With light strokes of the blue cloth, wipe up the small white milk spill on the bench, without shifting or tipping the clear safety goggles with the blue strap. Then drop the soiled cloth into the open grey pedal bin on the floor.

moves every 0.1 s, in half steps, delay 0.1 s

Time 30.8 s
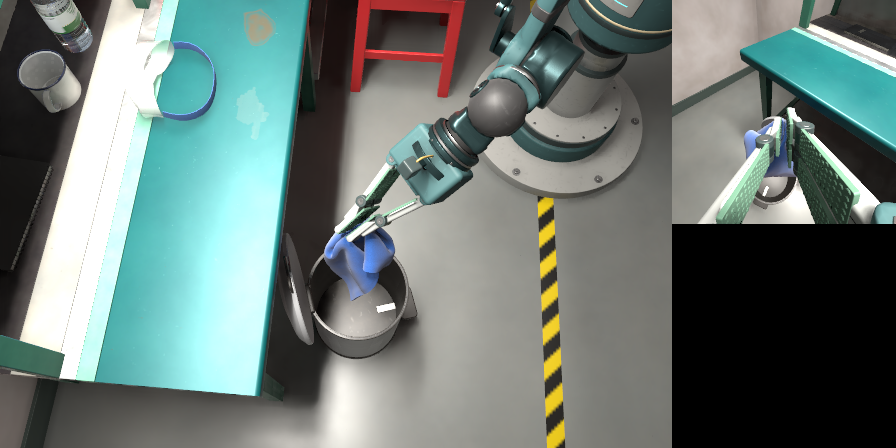C570 R504737334432564463446491583007e598557411

R500604500510500482500
R501602501512500475500
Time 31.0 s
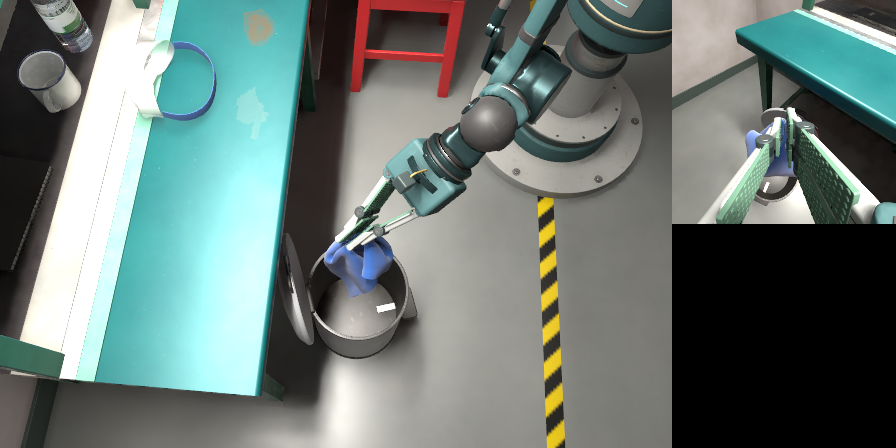C570 R504746334434567465446491583007e595561408

R500602500512500472500
R500602500511502473500
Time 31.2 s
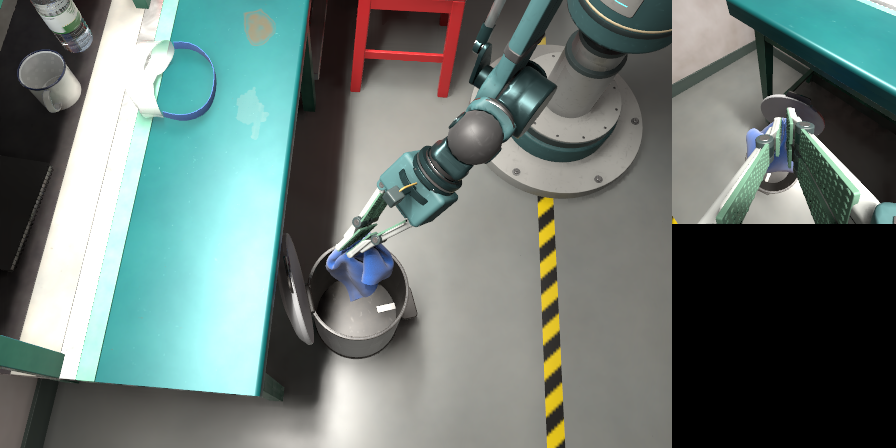C570 R504757334440573467445492583007e591568405

R501602499512502475500
R501600501511502476500
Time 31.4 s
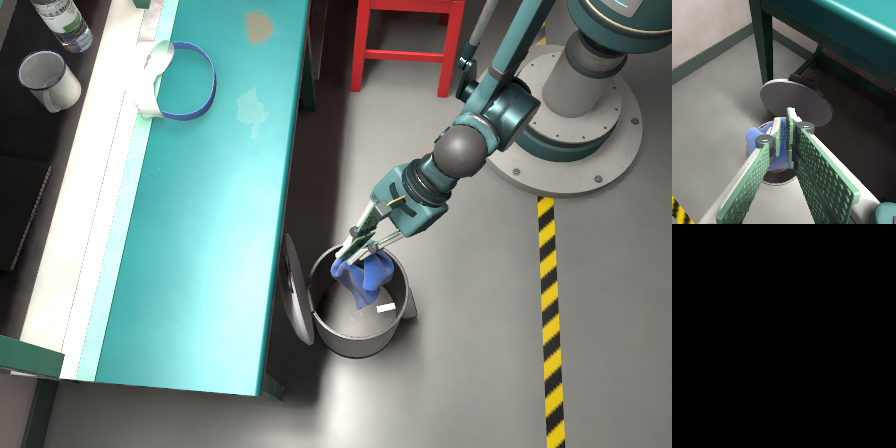C570 R504769334446579471446494584007e586575402

R501602501511502476500
R501602501509502478500
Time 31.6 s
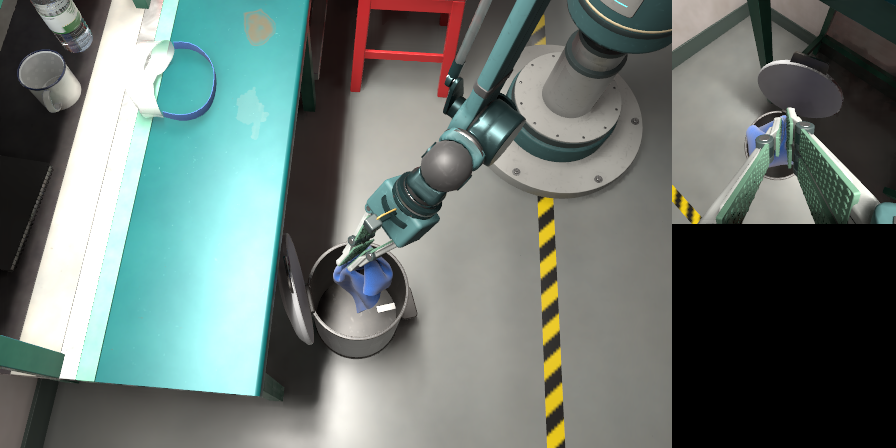C570 R504780334452584474446495584007e582583399

R500600500509502480500
R500598500508500482500
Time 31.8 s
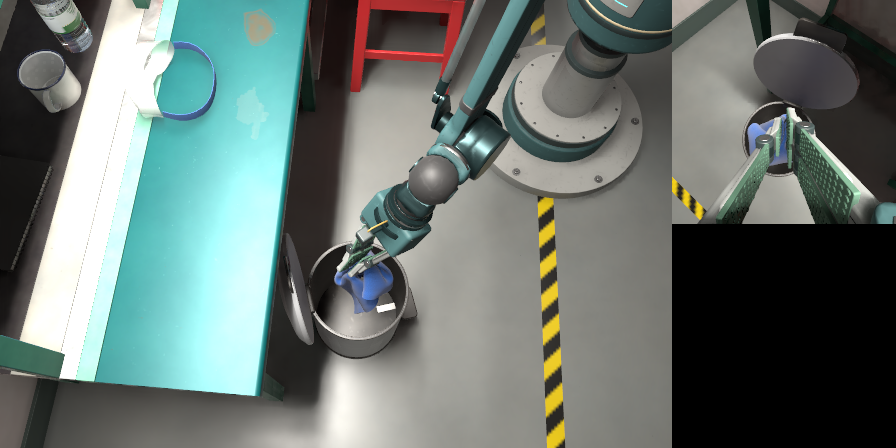C570 R505795334459589478447497585007e576595395

R501594499508500482500
R501580501506502486500
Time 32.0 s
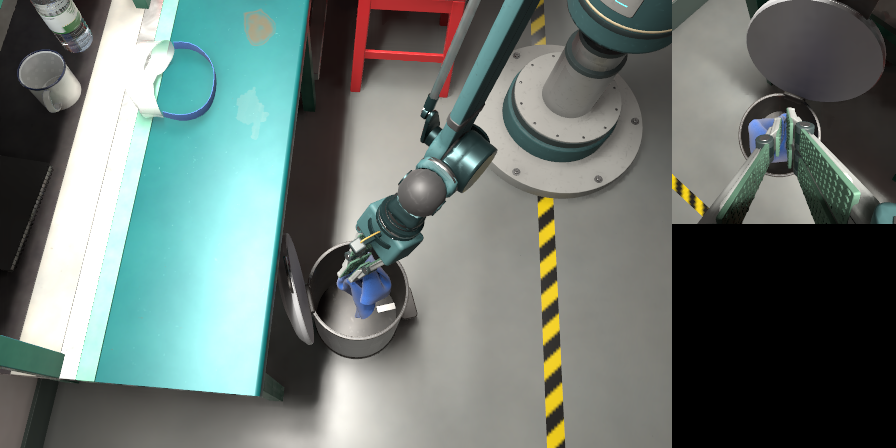C570 R505806334465591480447497585007e573604393

R501562501504502490500
R500542500502500493500
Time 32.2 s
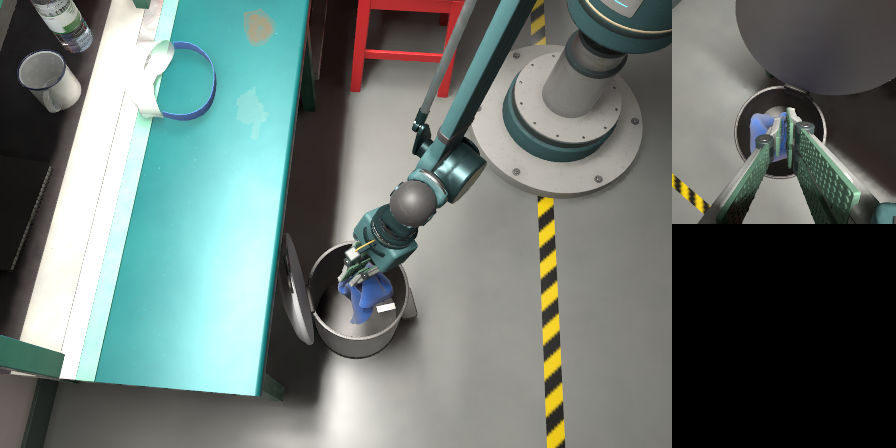C570 R505812334467593482448498585007e572608392

R500526500
R501510501
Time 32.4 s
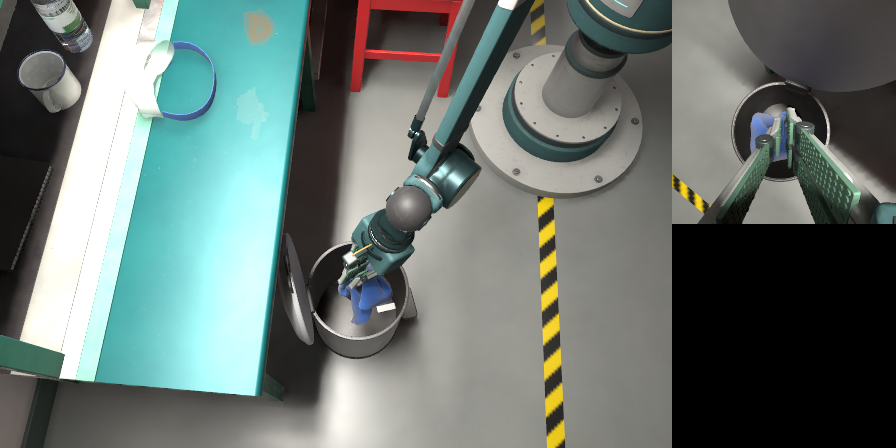C570 R505816334468593482447498585007e570613391

R500502500501500499500
hold
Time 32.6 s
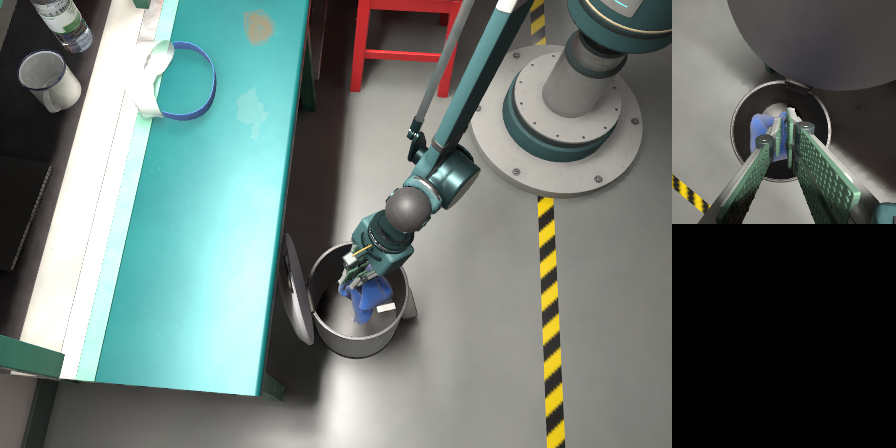C570 R505817334469593483448498585007e570614391

hold
R500500500499500499500
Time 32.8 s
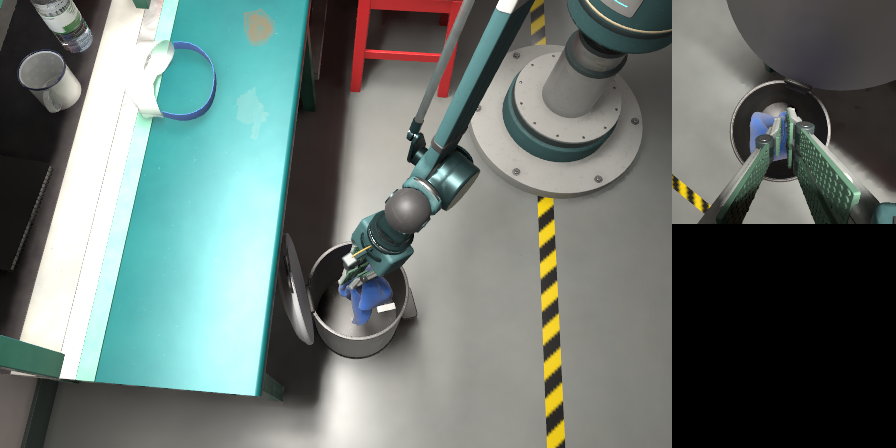C570 R505817334469593483448498585007e570614391

hold
hold
